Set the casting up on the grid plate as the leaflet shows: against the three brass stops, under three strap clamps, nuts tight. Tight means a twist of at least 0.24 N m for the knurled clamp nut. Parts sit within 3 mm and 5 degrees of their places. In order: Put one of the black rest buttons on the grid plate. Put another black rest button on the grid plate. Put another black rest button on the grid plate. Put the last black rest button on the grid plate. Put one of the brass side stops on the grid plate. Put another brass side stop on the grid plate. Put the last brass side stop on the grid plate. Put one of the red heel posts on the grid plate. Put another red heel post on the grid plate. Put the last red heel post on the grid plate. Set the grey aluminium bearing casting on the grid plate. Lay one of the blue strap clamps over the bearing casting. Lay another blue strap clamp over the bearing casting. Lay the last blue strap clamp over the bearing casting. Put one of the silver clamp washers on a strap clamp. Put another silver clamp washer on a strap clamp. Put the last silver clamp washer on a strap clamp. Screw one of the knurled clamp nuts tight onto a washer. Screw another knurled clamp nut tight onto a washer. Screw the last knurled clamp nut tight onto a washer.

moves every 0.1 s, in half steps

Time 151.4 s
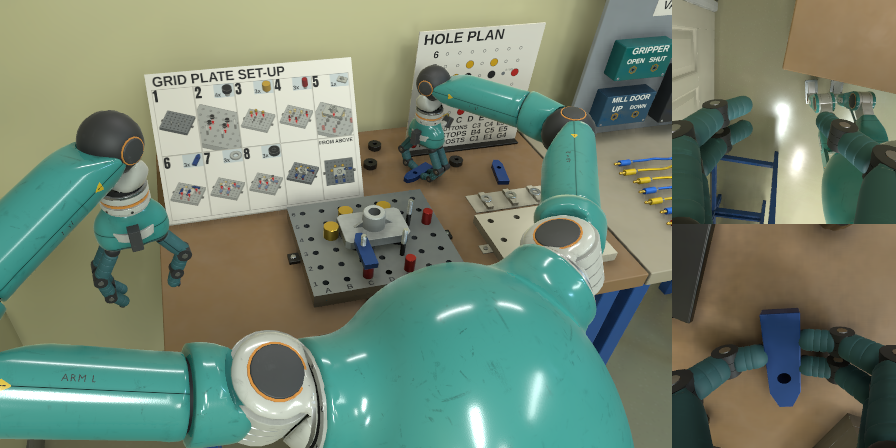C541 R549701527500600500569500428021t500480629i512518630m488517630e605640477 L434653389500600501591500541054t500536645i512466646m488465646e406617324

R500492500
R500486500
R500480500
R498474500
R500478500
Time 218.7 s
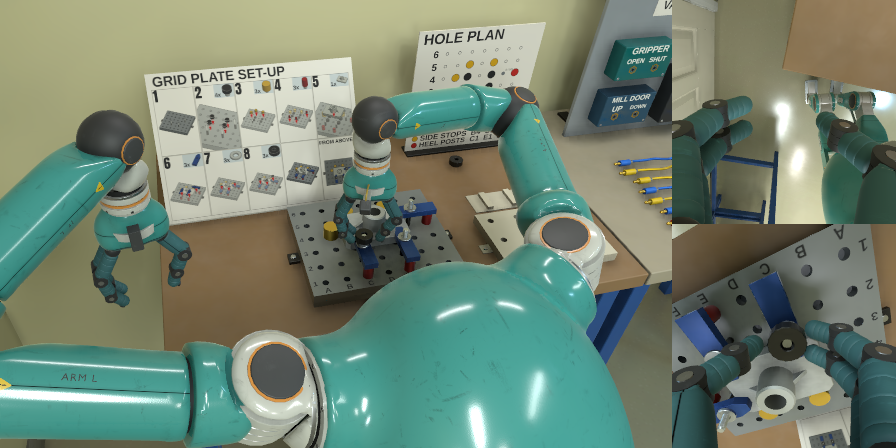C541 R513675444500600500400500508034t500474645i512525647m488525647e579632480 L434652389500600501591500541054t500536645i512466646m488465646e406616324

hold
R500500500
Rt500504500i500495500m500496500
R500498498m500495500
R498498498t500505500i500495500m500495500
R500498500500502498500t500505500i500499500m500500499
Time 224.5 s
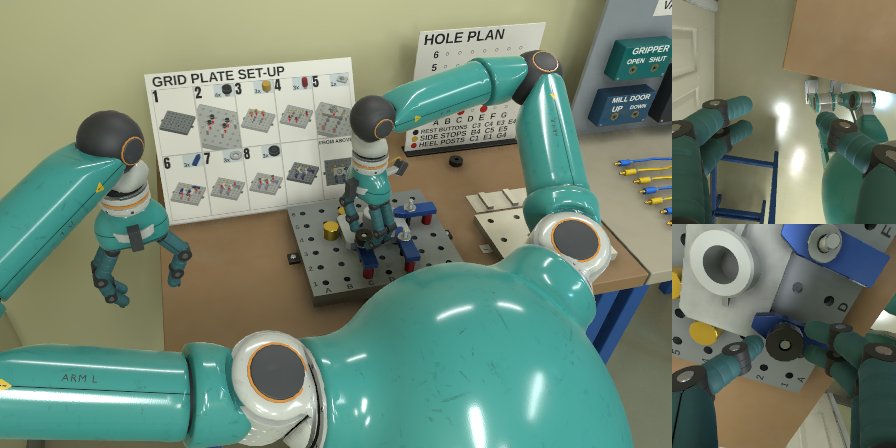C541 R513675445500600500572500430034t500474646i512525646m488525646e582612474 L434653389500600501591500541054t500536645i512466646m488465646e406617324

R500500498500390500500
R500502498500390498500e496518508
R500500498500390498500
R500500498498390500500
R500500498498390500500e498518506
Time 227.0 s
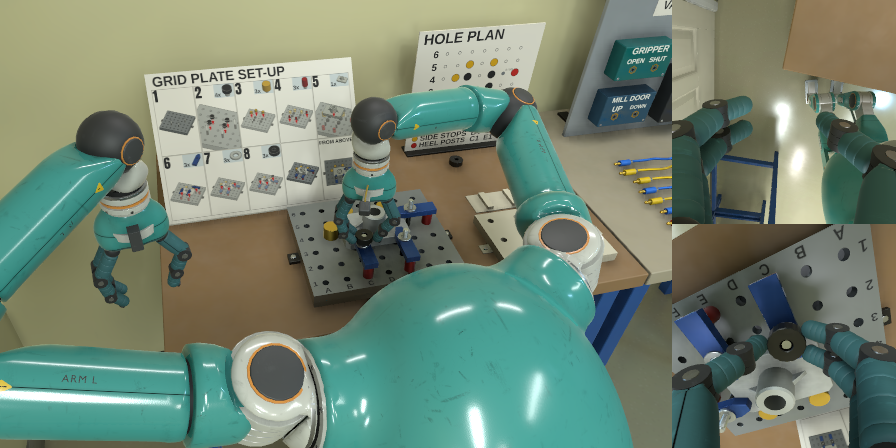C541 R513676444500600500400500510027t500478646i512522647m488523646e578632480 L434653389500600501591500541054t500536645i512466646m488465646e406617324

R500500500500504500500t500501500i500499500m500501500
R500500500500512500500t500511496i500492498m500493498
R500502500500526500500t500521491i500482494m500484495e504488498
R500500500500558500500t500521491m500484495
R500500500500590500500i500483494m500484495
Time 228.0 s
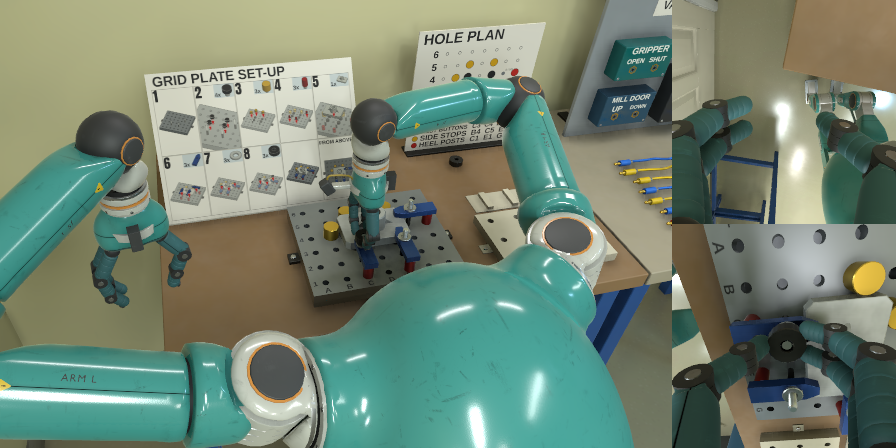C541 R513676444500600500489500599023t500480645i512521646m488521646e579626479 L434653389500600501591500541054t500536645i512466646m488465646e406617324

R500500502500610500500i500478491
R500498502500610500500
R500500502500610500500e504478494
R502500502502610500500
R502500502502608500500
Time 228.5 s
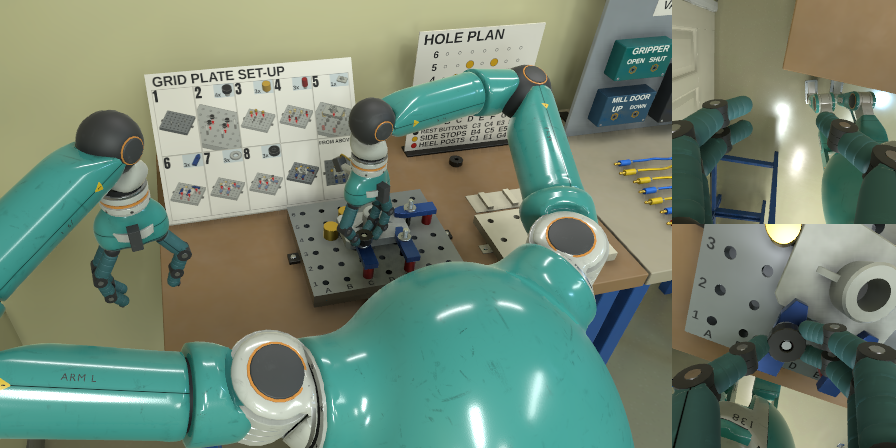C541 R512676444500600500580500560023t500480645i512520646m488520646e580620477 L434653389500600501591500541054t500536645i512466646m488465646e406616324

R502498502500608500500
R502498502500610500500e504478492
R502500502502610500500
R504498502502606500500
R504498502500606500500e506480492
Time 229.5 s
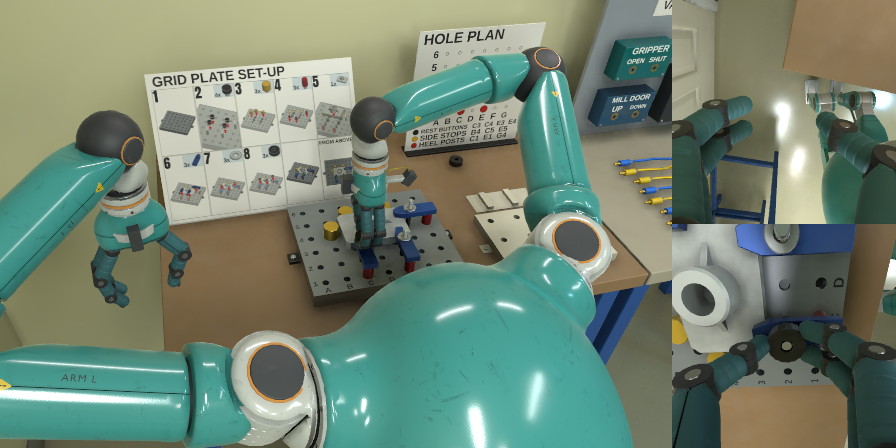C541 R513676445500600500516500401023t500480645i512520646m488520646e582610474 L434653389500600501591500541054t500536645i512466646m488465646e406617324

R502498498500610500500
R502498498500610500500e502476488
R502498498500610500500
R502498498500600500500
R500498500500562500500
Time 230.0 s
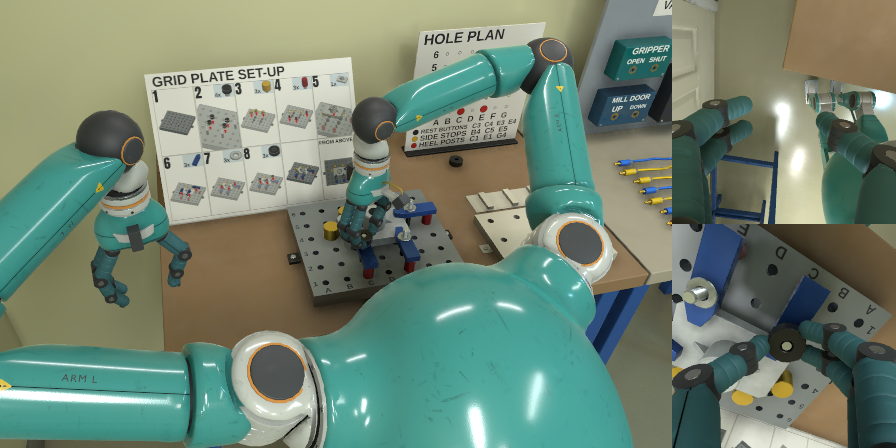C541 R513676445500600500428500430023t500480645i512520646m488520646e583605471 L434653389500600501591500541054t500536645i512466646m488465646e406617324

R500498500500522500500
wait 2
Rt500522490i500483494m500483494
Rt500508497i500494498m500494498
R500498500500494500500t500499500i500501500m500501500
R500498500500482500500t500498500i500502500m500502500
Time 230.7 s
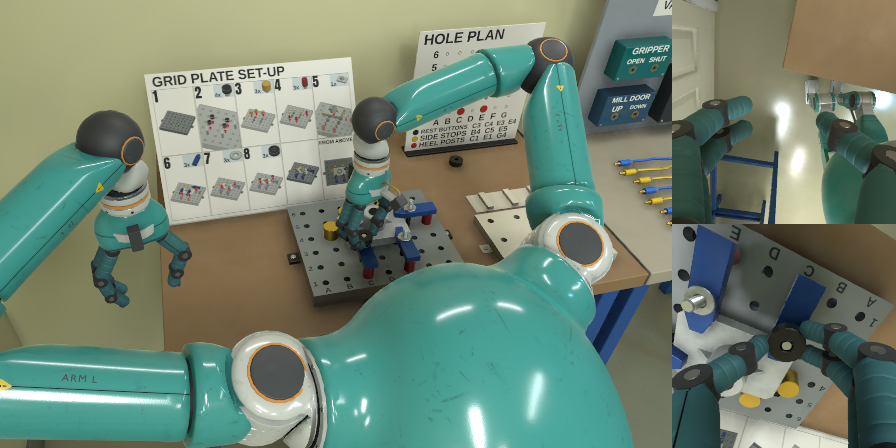C541 R513676445500600500427500432025t500479645i512521646m488521646e583605471 L434653389500600501591500541054t500536645i512466646m488465646e406617324

R500500500500446500500t500497500i500503500m500503500e498504502
R498500500500410500500t500497500i500503500m500503500
R498500500500394498500
R500502500500390498500i500501500m500501500
R498500500500390500500t500499500e498516508
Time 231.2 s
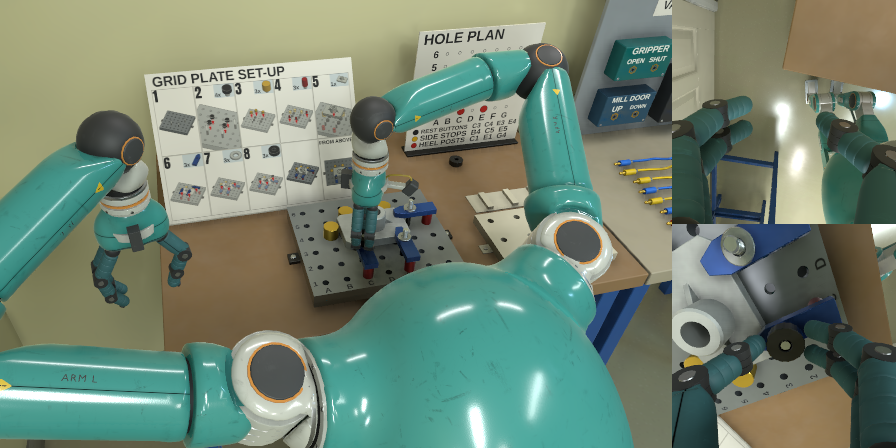C541 R513676445500600500497500400032t500475645i512525647m488525646e582609473 L434653389500600501591500541054t500536645i512466646m488465646e406617324

R498500500500390500500t500499500
R500500500500390500500t500499500
R500500500500392500500t500499500
R498500500500392500500t500499500i500501500e496516506
R498502498500390500500
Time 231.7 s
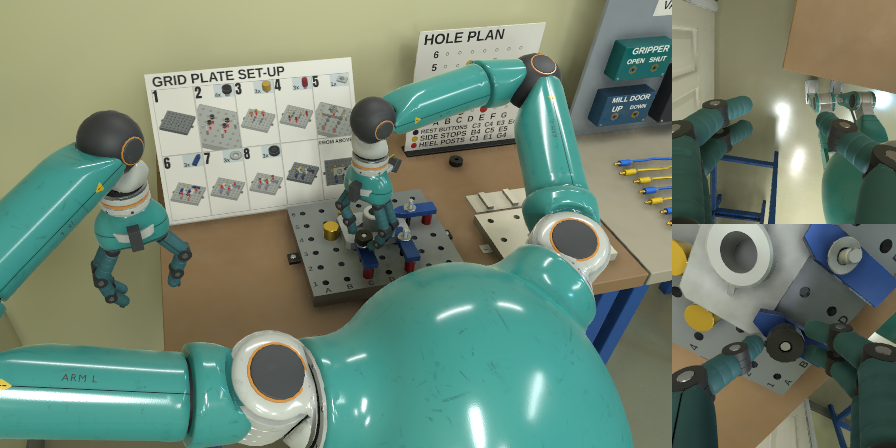C541 R513676445500600500584500446034t500474645i512525647m488525646e582614475 L434653389500600501591500541054t500536645i512466646m488465646e406617324

R500500498500390500500
R500500498500390498500e496514506
R500500498500390498500
R500500498500390500500
R502502498498392500500
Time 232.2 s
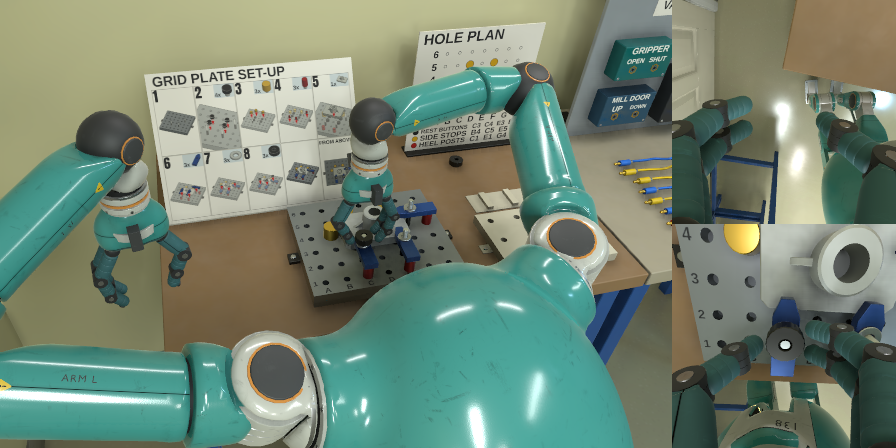C541 R512676444500600500589500546035t500474645i512526647m488525646e581619477 L434653389500600501591500541054t500536645i512466646m488465646e406617324

R502500500498392498500e500516506
R500500500500392498500
R500500498500392500500
R502502498498390500500e500516504
R502500500500390500500
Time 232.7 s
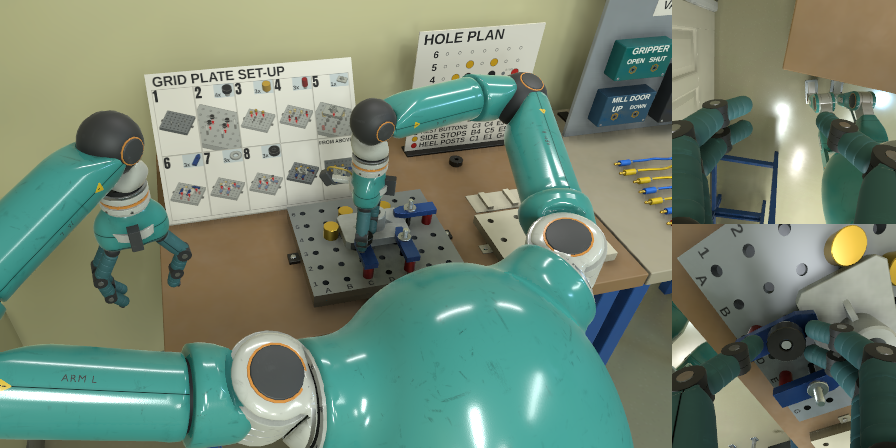C541 R513676444500600500506500600035t500474645i512526647m488525646e580624478 L434653389500600501591500541054t500536645i512466646m488465646e406617324

R502500500500390500500
R500500500500390498500
R500500502500390498500e496518504
R500500502498390500500
R502500500498390500500
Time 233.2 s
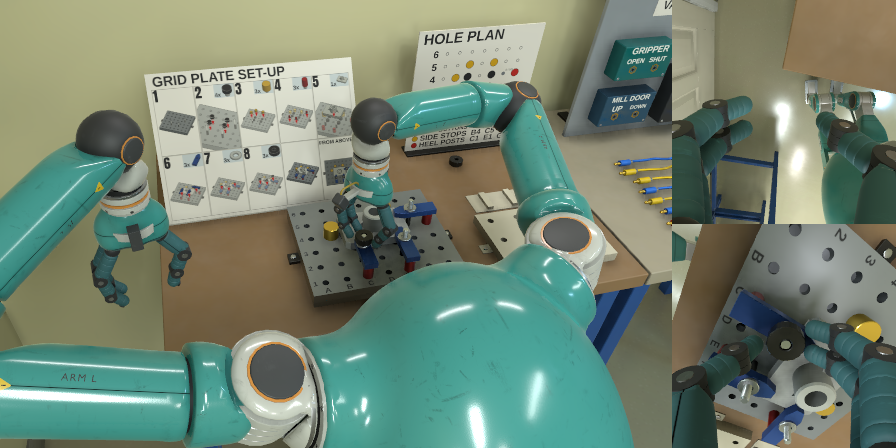C541 R513676444500600500417500556035t500474645i512526647m488525646e579630480 L434652389500600501591500541054t500536645i512466646m488465646e406616324

R502502500500398498500e494514502
R500500500500436498500
R500500500500478500500
hold
hold
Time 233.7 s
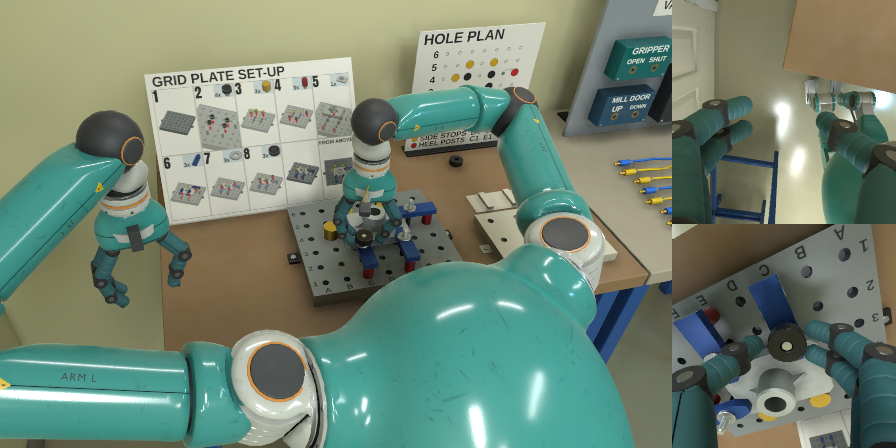C541 R513676444500600500400500510035t500474645i512526647m488525646e578632480 L434653389500600501591500541054t500536645i512466646m488465646e406616324

Rt500504500i500496500m500496500
R500500502t500505500i500495500m500495500
R500500502500502500500t500505500
R500500500500506500500t500505500i500495500m500501500
R500500500500512500500t500501500i500499500m500499500
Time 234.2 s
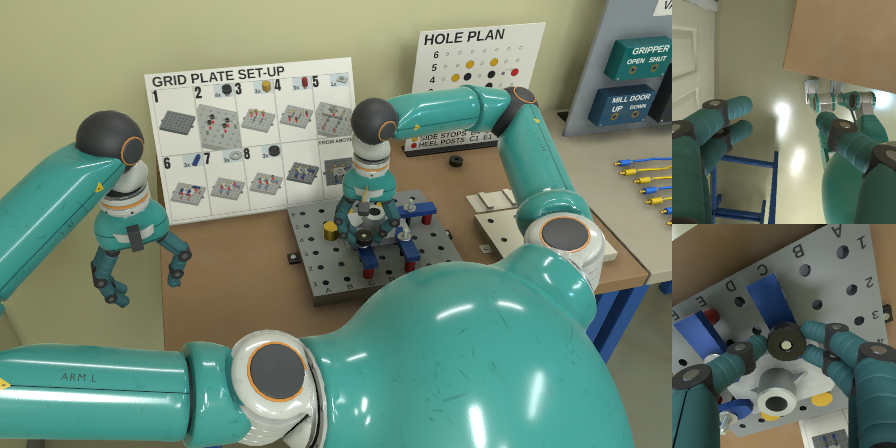C541 R513676444500600500401500513027t500478646i512522647m488523647e578632480 L434653389500600501591500541054t500536645i512466646m488465646e406616324

R500500500500524500500t500511496i500491497m500491497
R500500500500558500500t500521491i500484494m500482494
R500500500500592500500t500521491i500483494
R500500498500606500500t500521491i500483494e504478496
R498500500500608500500
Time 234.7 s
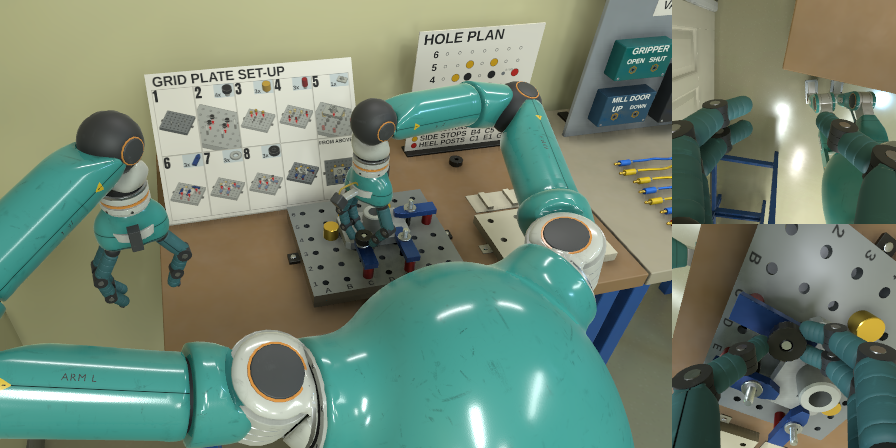C541 R513676444500600500434500575023t500480645i512521646m488520646e579629479 L434653389500600501591500541054t500536645i512466646m488465646e406616324

R498498500502608500500
R498498500502610500500e506478496
R498500500502610502500t500524489i500481493m500482494
R498498502502610502500t500526487i500479492m500480493
R498498502500608500500t500528486i500478491m500479492e504478494
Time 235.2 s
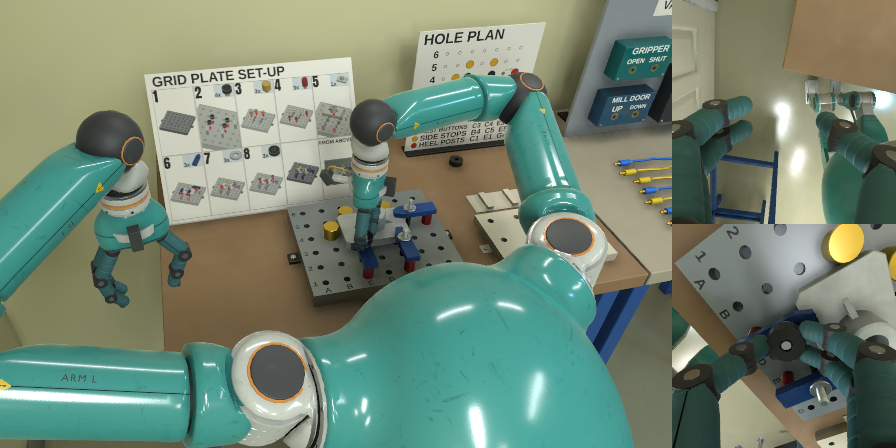C541 R513676444500600500531500595023t500480645i512520646m488520646e580624478 L434652389500600501591500541054t500536645i512466646m488465646e406617324

R500500502500608500500i500478491
R500498504502610500500
R500498504502610500500
R500500504502608500500e504478494
R500498504500608500500
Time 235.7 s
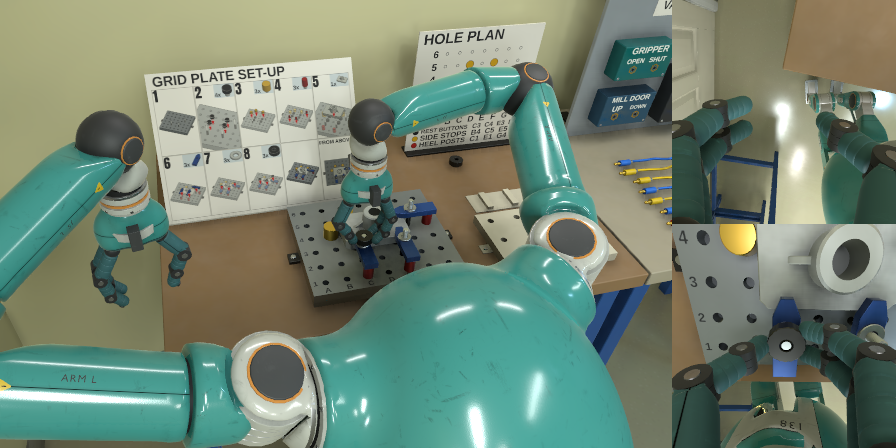C541 R512676444500600500597500523023t500480645i512520646m488520646e580619477 L434652389500600501591500541054t500536645i512466646m488465646e406617324

R502498504500608500500
R502498504502608500500e506478492
R502498504502608500500
R504498504502608500500
R504498502502608500500
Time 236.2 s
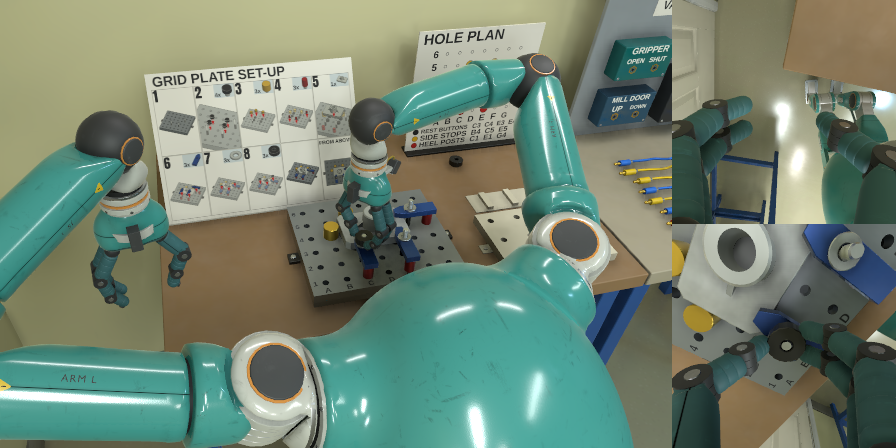C541 R512676444500600500570500429023t500480645i512520646m488520646e581614475 L434653389500600501591500541054t500536645i512466646m488465646e406617324

R504500502500608500500e504478490
R504498502500610500500
R504498502500610500500
R504498500500608500500
R504498500502608498500e500474488
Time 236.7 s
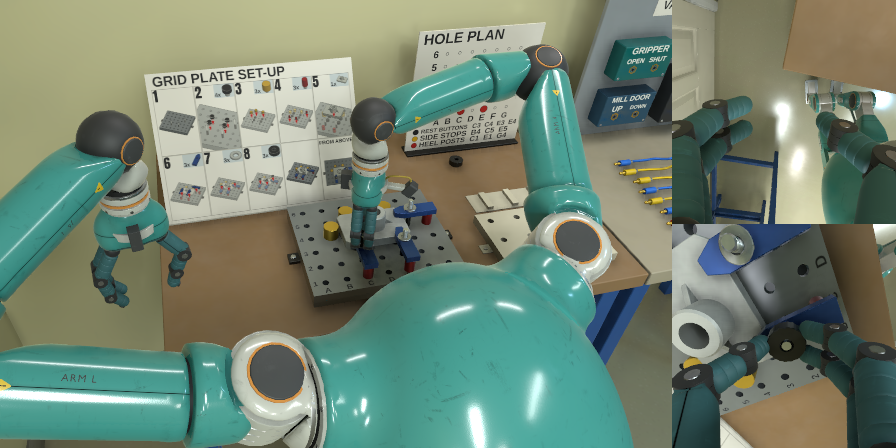C541 R513676445500600500475499403023t500480645i512520646m488520646e583609473 L434653389500600501591500541054t500536645i512466646m488465646e406617324

R504498500500608498500
R502498498500602500500
R502498500500564500500
R502498500500522500500
hold
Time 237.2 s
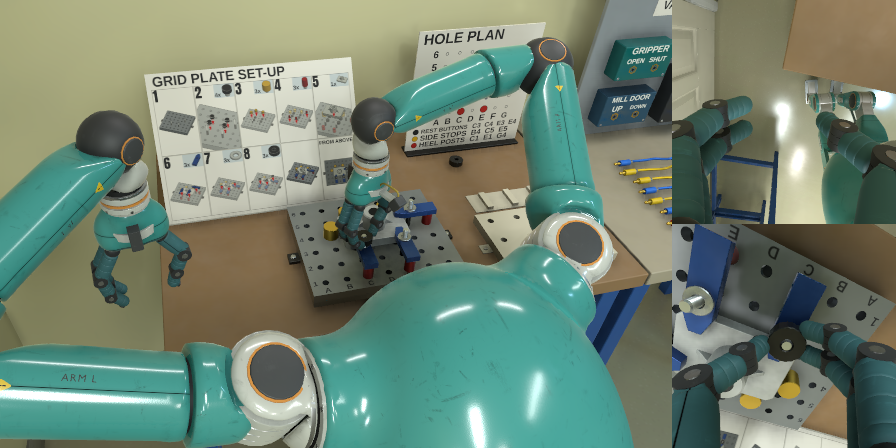C541 R513677445500600499425499434023t500480645i512520646m488520646e583605471 L434653389500600501591500541054t500536645i512466646m488465646e406617324

hold
Rt500521491i500483494m500484495
R500498498500498500500t500507497i500494498m500494498
R500498498500494500500t500499500i500501500m500501500
R500500500500482500500t500498500i500502500m500502500
R500500500500446498500t500497500i500503500m500503500
R500500500500410498500i500503500m500503500e496510506
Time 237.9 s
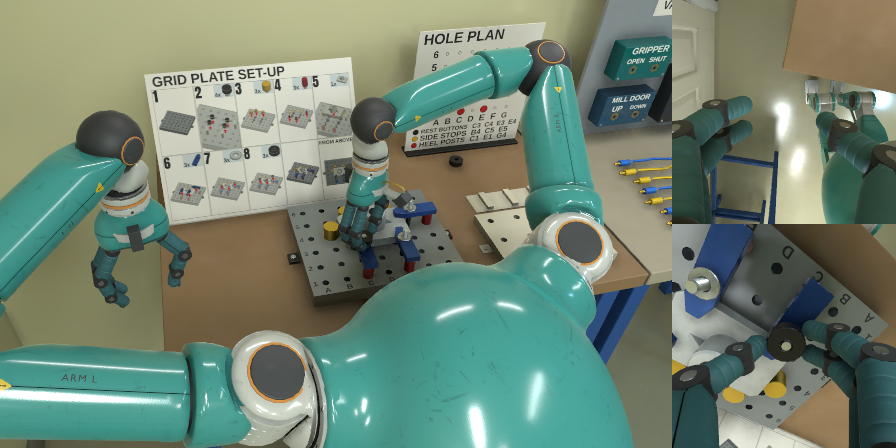C541 R513676445500600500448500415029t500477645i512523647m488523647e583607472 L434653389500600501591500541054t500536645i512466646m488465646e406617324

R500500500500396500500t500498500
R498500500500392500500i500501500
R498500500500390500500t500499500
R498500500500392500500t500498500m500501500e500516508
R500500500500392500500
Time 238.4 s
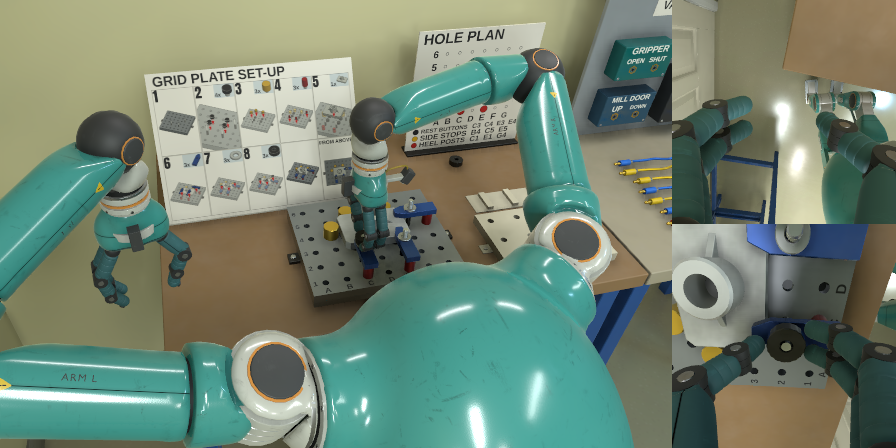C541 R513676445500600500546500411033t500474645i512525647m488525647e582611474 L434653389500600501591500541054t500536645i512466646m488465646e406617324

R500500500498390500500
R498500500498390500500e496516506
R498500498500390500500
R500500498500392500500
R500502498500392500500
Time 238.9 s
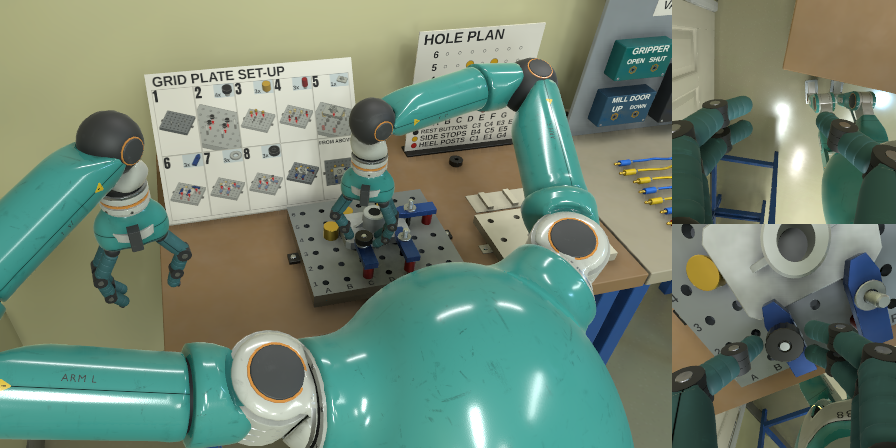C541 R513676444500600500600500494034t500474645i512525647m488525647e581616476 L434653389500600501591500541054t500536645i512466646m488465646e406617324

R500500500500390500500e496518506
R500500500500390500500
R500500498498392500500
R502502498500394498500i500501500e496514504
R502500498500394500500
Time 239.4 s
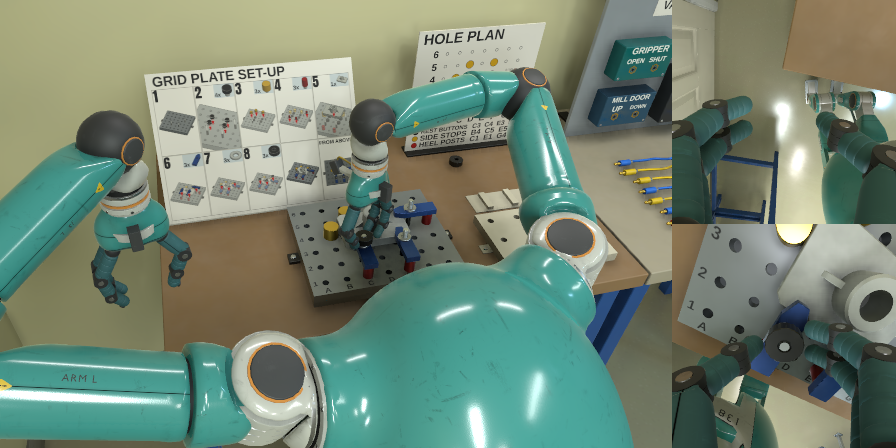C541 R513676444500600500557500582034t500474645i512525647m488525647e580622478 L434653389500600500591500541054t500536645i512466646m488465646e406617324

R502498498498392500500
R500500500498390500500e496516504
R500502500500390500500
R502500500500392500500
R502500500500392498500
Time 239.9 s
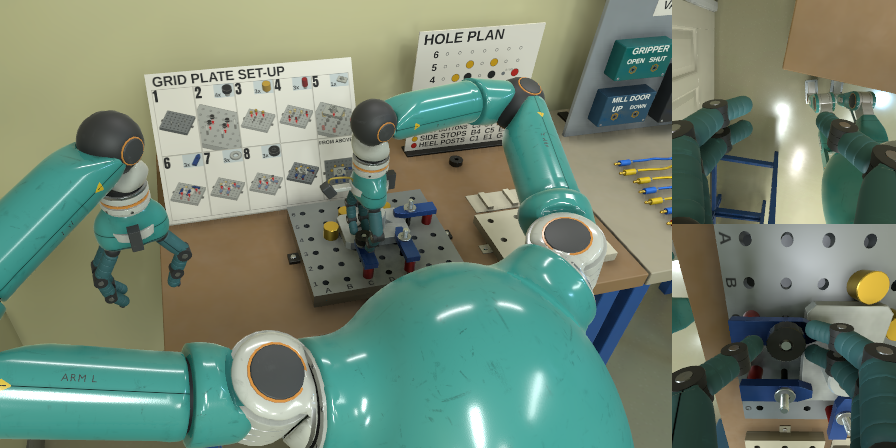C541 R513676444500600500458500591035t500474645i512526647m488525647e579627479 L434653389500600501591500541054t500536645i512466646m488465646e406617324

R502500502500392498500e498514504
R500500502498390500500
R500500502498390500500
R500500500500398500500
R500500500500438500500
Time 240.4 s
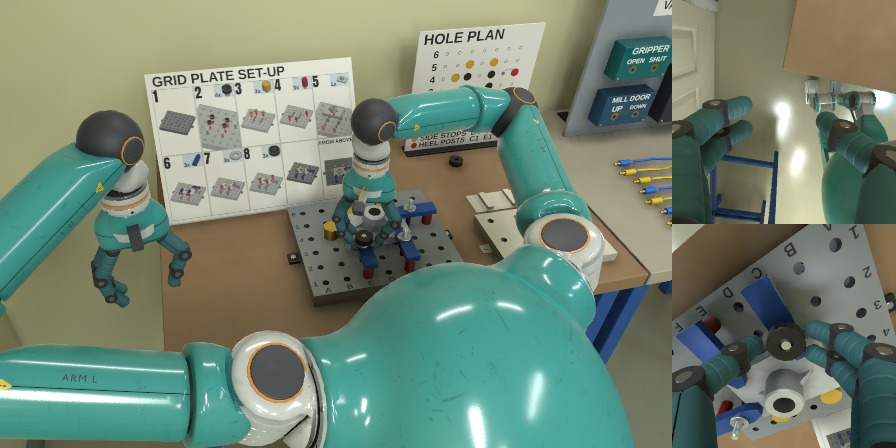C541 R513676444500600500402500517035t500474645i512526647m488525647e578632480 L434653389500600501591500541054t500536645i512466646m488465646e406617324

R500500500500478500500
hold
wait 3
R500502500
hold
hold
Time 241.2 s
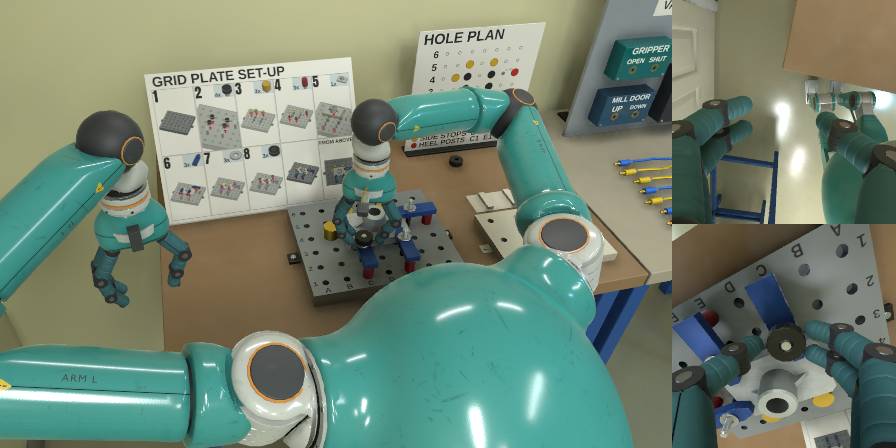C541 R513676444500600500401500514035t500474645i512526647m488525647e578633480 L434653389500600501591500541054t500536645i512466646m488465646e406617324

hold
R500500498t500504500i500495500m500495500
R500500498500502498500
R500498498i500495500m500495500
R502498500500504500500t500504500i500495500m500500499e502492498
R502500500500512500500i500499500e502492498
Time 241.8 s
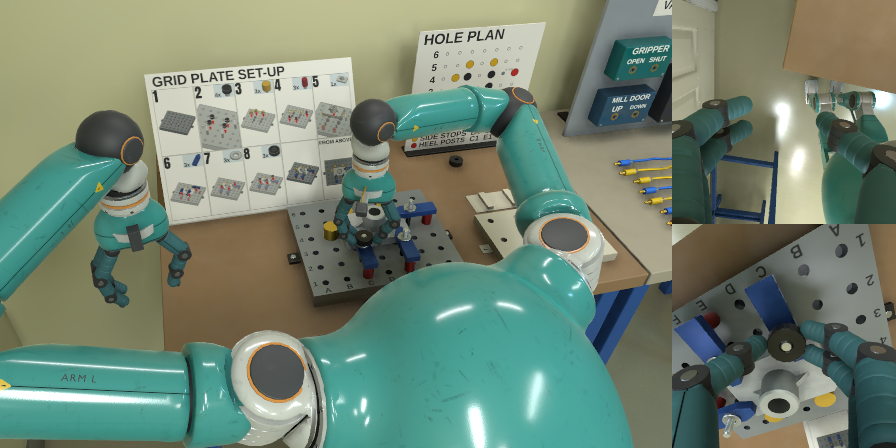C541 R513676444500600500401500517027t500478645i512522647m488523647e578632480 L434652389500600501591500541054t500536645i512466646m488465646e406617324

R502500498500524500500t500505499i500495499m500494499
R500500498500556500500t500513495i500488495m500486496
R500500500500588500500t500519492i500483493m500480494
R500500500502602500500t500521491i500481493m500479493e508478498
R502500500502604500500t500523489i500481493m500478492
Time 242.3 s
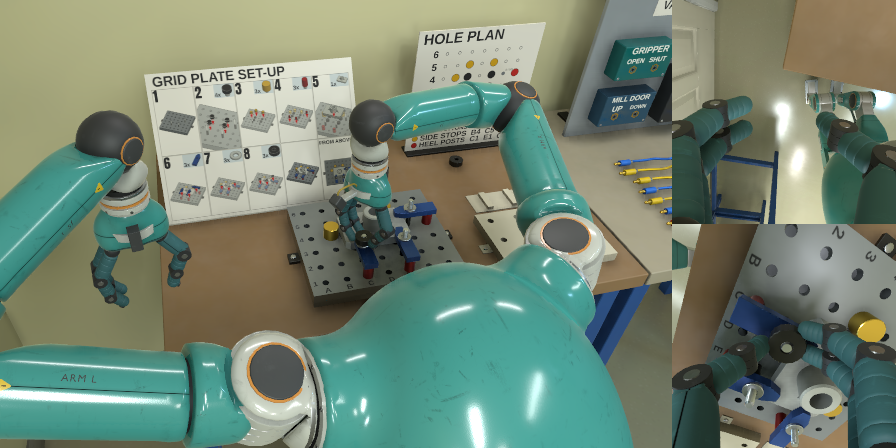C541 R513676444500600500434500575023t500480645i512520646m488521646e578629479 L434653389500600500591500541054t500536645i512466646m488465646e406617324

R502500500502606502500t500525488i500479492m500476491
R502500502500606500500e508482496
R502500502500604500500t500525488
R502500500502604500500
R504500500502604500500e506478494
